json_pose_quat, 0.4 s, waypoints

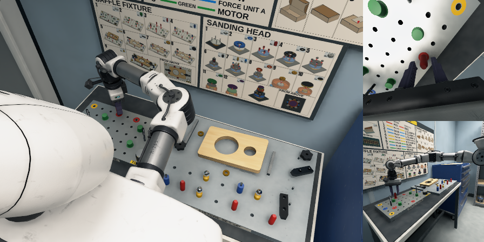R 754 348 62, 0 0 -100, 70 71 0, 34. Base. Camera 97 -208 887, 62 27 -74, 39 -92 0
{"arm": {"position": [0.754, 0.348, 0.062], "rotation": [0.001, -0.381, -0.924, 0.000], "gripper": 0.034}, "base": [0.000, 0.000, 0.000]}

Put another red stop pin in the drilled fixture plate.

{"arm": {"position": [0.736, 0.314, 0.126]}}
